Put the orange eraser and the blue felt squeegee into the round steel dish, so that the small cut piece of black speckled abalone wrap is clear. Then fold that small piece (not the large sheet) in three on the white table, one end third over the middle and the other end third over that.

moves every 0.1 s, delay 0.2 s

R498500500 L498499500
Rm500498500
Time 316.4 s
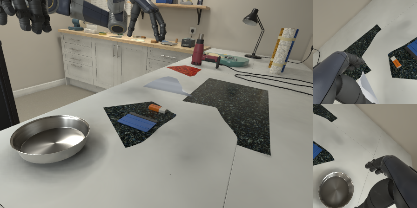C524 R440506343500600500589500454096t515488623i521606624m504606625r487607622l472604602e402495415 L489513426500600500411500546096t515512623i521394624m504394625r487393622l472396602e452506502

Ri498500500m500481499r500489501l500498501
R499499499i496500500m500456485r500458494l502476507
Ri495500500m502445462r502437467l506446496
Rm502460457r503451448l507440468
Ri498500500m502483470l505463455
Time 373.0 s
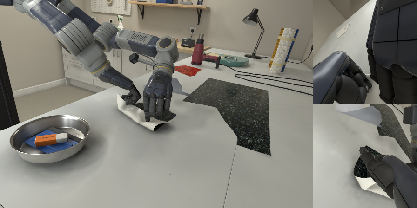C524 R475566389501600500587499550000t563597579i522566593m505567595r487566598l469558585e399492420 L499566371496597478517522596000t521456580i519461620m506457575r490460566l478461560e449521454

R502504485m500499500
R501504485 L500504498
R500504486 Li497489504
R500504487 Li497488504
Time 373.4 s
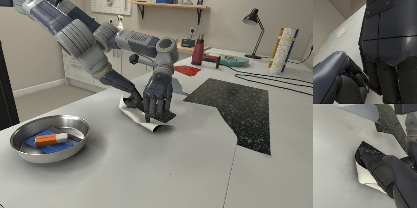C524 R476566384500600500587500550000t563597579i522566593m505567595r487566598l469558585e402493416 L499566371496597478517522596000t521456580i519459622m506457575r490460566l478461560e449521454

R500503491
Li497487504
R499502496 Li497486504
Re501499498
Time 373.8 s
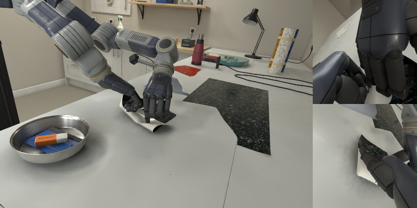C524 R476567381500600500586500550000t563597579i522566593m505567594r487566598l469558585e403494414 L499566371496597478517522596000t521456580i518458622m506457575r490460566l478461560e449521454

Le501498499
Li497487503
Li497486504
Li497485504
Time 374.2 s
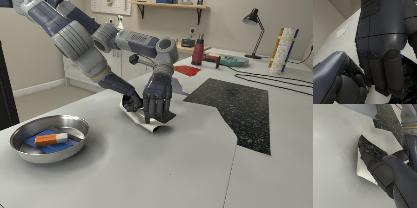C524 R476566381500600500586500550000t563597579i522566593m505567594r487566598l469558585e403493414 L499566372496597478518522596000t521457580i518457623m506457575r490460566l478461560e450520454

Li497484504
R499501498 Li497484504
R498496501 Li497483504
R496490504499501500500
R495485506 Li496483504
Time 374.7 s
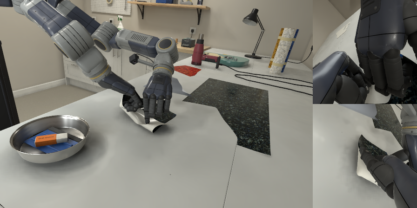C524 R476566381500600500587500550000t563597579i522566593m505567594r487566598l469558585e402492414 L499567372495597478518522596000t521457580i518456623m506457575r490460566l478461560e450520454

R495481506 Li496482504
R495479502
R495478499e498485502 Li496482504
R495478498m500500499 Li496481504
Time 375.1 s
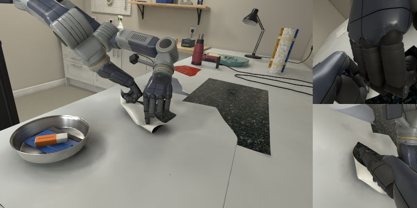C524 R475558384500600499587501549000t563597579i522566593m505567595r487566598l469558585e400488419 L499566371496597478518522596000t521456580i518455624m506457575r490460566l478461560e450520454

R495481499 Li496481504
R497490499
hold
hold
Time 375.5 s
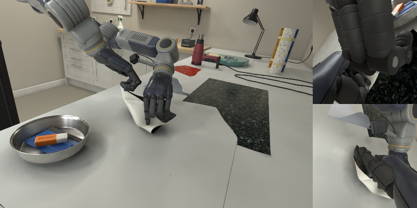C524 R473550383500600499587501549000t563597579i522567594m505567594r487566598l469558585e399483420 L499566371496597478518522596000t521456580i517451625m506457575r490460566l478461560e450521454

R499500499 Li497487502
Li498491501
Rt501499500i500503506m500505511r500501502l500502501 Li498493501
R498501498 Li498494501
